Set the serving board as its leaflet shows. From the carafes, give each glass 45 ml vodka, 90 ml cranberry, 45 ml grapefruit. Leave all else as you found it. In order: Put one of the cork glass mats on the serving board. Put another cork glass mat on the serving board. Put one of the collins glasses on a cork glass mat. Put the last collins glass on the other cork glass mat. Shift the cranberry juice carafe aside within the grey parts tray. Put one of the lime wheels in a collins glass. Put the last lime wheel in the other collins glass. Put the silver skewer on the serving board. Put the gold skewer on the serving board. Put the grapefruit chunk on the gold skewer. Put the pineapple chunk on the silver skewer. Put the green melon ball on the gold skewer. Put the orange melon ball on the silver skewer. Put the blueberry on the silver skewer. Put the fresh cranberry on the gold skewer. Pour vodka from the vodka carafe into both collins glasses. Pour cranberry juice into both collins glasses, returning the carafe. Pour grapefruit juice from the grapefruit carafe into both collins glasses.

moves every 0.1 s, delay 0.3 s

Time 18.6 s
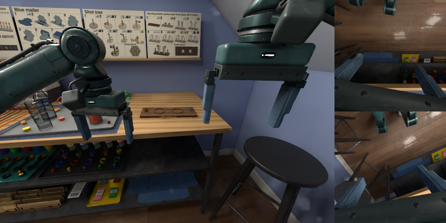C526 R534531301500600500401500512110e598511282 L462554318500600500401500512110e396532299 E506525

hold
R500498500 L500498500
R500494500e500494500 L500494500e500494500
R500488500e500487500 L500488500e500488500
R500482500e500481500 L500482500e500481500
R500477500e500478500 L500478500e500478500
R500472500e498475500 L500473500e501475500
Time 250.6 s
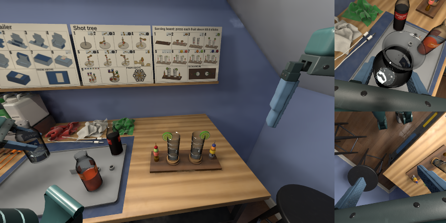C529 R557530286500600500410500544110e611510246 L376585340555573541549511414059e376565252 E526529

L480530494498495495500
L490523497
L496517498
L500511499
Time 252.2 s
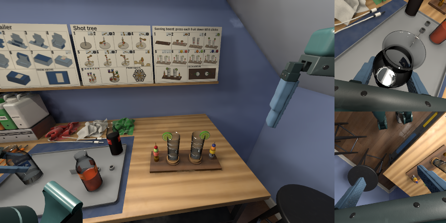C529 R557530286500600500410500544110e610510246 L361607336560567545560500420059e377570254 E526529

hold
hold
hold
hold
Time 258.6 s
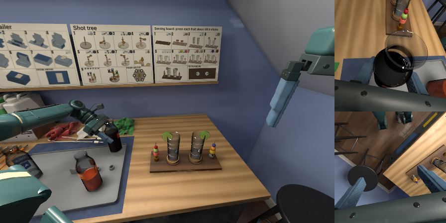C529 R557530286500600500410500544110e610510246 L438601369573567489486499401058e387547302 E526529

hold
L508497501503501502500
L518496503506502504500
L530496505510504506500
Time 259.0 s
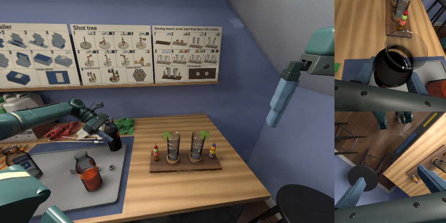C529 R557530286500600500410500544110e610510246 L438600369573567489486499401058e387547302 E526529

L537498506512506508500
L542497506514506509500
L543496507515506509500
L541493506515506508500
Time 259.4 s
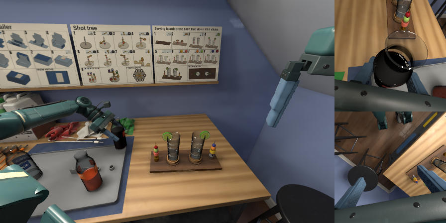C529 R557530286500600500410500544110e610510246 L447599371568573493482508402058e388547303 E526529

L539490507515505508500
L537487507516505508500
L536486506516506508500
L535486506516506508500e515492515
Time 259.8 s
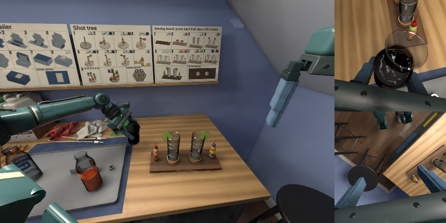C529 R557530286500600500410500544110e610510246 L464598373558581504471525408058e391546307 E526529

L536488506516505507500e517491516
L536490505516505507500e517490515
L536492505516505507500
L537493505516506507500
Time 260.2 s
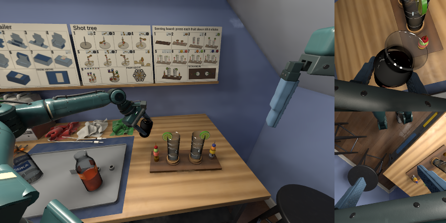C529 R557530286500600500410500544110e610510246 L479593376549585519460541418058e397544313 E526529

L536494505516506506500
L530495505514504504500
L523496504510503503500
L516498502507502503500
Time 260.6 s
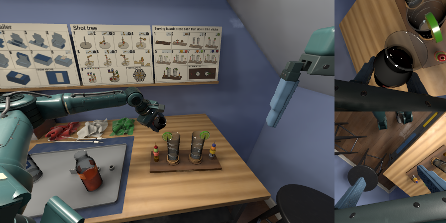C529 R557530286500600500410500544110e610510246 L495590378543583535449554433058e405540320 E526529

L510499502505501502500
L505502500503501501500
L501503500
L500502499
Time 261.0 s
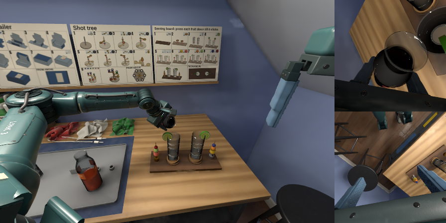C529 R557530286500600500410500544110e610510246 L504590380540580545444560443058e414539325 E526529

hold
L500499499501500500500
hold
hold
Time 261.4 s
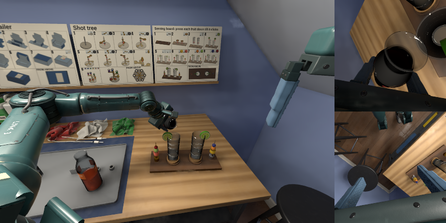C529 R557530286500600500410500544110e610510246 L505591380540580545443561444058e414539326 E526529

hold
hold
hold
hold
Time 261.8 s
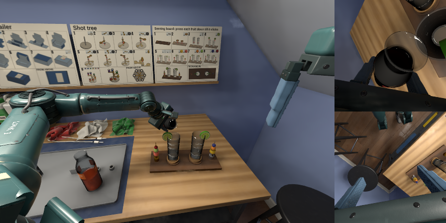C529 R557530286500600500410500544110e610510246 L505591380540579546443561444058e414540326 E526529

hold
hold
L499496501504500501500
L499495502508500503500
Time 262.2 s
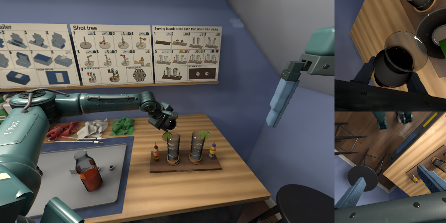C529 R557530286500600500410500544110e610510246 L505591380540579546443561444058e414540326 E526529

L499494502510500503500
L500493502510500503500e501495500
L499493502509500503500
L500493501509500503500
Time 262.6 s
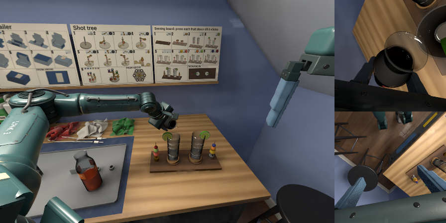C529 R557530286500600500410500544110e610510246 L505590380538577551442563449058e414539325 E526529

L499495501509500503500
L500494501509500503500
L500494500508500502500
L500495499506500502500
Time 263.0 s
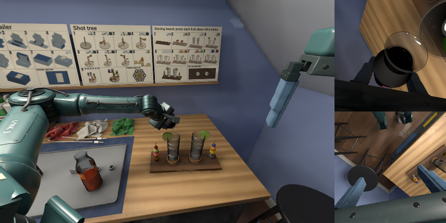C529 R557530286500600500410500544110e610510246 L504588381535571561439567457058e414538326 E526529

L500496500505500501500
L500497500
L500498499503500501500
hold
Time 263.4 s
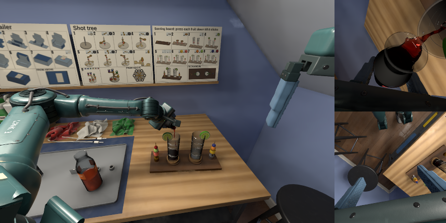C529 R557530286500600500410500544110e610510246 L504586382533566568437569464058e414539326 E526529

L500498499502500501500
L500497500
L500497500502500500500
L500497500502500500500
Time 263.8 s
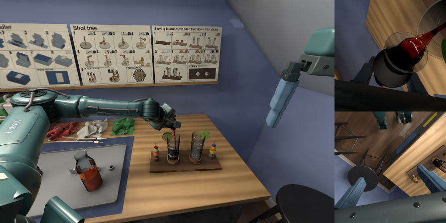C529 R557530286500600500410500544110e610510246 L504586381533564570437569466058e414539326 E526529

hold
L500498499502500501500
L500497499
hold
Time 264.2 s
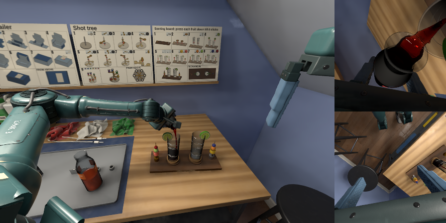C529 R557530286500600500410500544110e610510246 L504585382532563571436570467058e414539326 E526529

L499497500502500500500
hold
L500498500502500501500
hold
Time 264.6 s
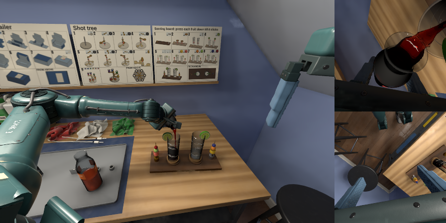C529 R557530286500600500410500544110e610510246 L504585382532562572436570468058e414539326 E526529

hold
L500498499501500500500
L500497499502500500500
hold
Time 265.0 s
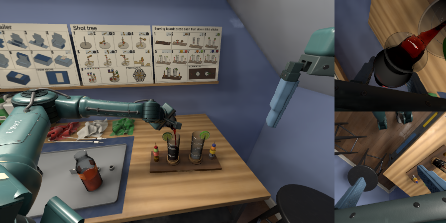C529 R557530286500600500410500544110e610510246 L504584382531561573435570470058e415539326 E526529

hold
hold
hold
L500499500
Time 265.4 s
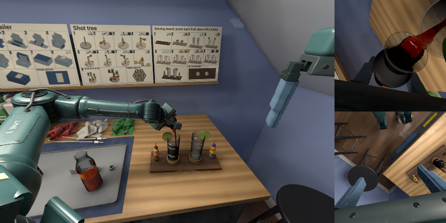C529 R557530286500600500410500544110e610510246 L505584382531560574435570470058e415539326 E526529

L500500500500500500500
hold
L500500499499500500500
hold
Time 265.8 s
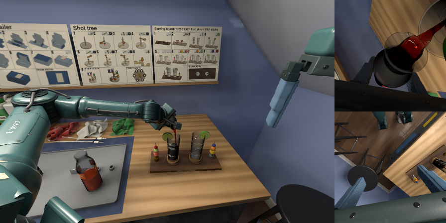C529 R557530286500600500410500544110e610510246 L504584382531560574435570470058e415539326 E526529

L500499500
hold
hold
hold
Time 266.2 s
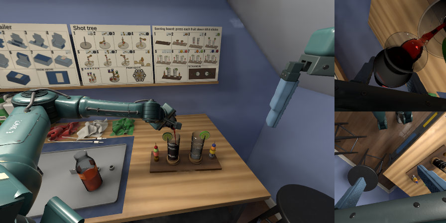C529 R557530286500600500410500544110e610510246 L504584382531561573435570469058e415539326 E526529

L499499500500500500500
L499501499498500499500
L500503499495500498500
L500504499493500498500
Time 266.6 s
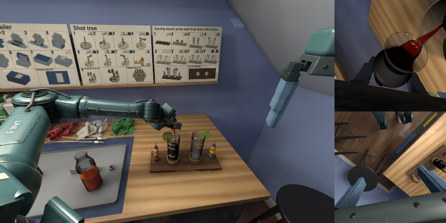C529 R557530286500600500410500544110e610510246 L504584382531561573435570469058e415539326 E526529

L500502500495500498500
hold
L500499499
hold
